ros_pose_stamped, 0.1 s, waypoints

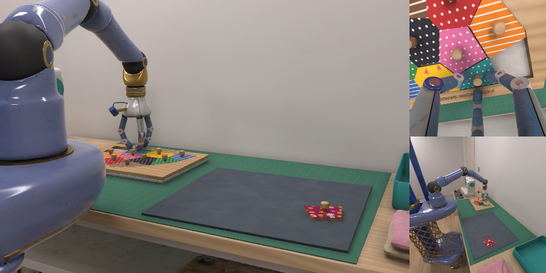R 642 181 39, 1 0 -100, 67 74 1, 34, tips 0 -25 147, 22 12 146, -22 12 146. Base. Camera -479 -627 346, 87 45 -20, 46 -89 -1
pose: {position: {x: 0.6418, y: 0.1810, z: 0.0394}, orientation: {x: 0.362, y: 0.932, z: 0.002, w: 0.004}}
gripper: {position: 0.0339}
thumb: {thumb_x: 0.0000, thumb_y: -0.0250, thumb_z: 0.1467}
index: {index_x: 0.0215, index_y: 0.0124, index_z: 0.1463}
middle: {middle_x: -0.0217, middle_y: 0.0122, middle_z: 0.1462}
base: {forward: 0.0000, left: 0.0000, turn_left: 0.000}

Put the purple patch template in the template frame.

pose: {position: {x: 0.6411, y: 0.1807, z: 0.0590}, orientation: {x: 0.356, y: 0.934, z: 0.001, w: 0.002}}
gripper: {position: 0.0336}
thumb: {thumb_x: 0.0000, thumb_y: -0.0251, thumb_z: 0.1467}
index: {index_x: 0.0225, index_y: 0.0131, index_z: 0.1463}
middle: {middle_x: -0.0214, middle_y: 0.0119, middle_z: 0.1467}
base: {forward: 0.0000, left: 0.0004, turn_left: 0.000}
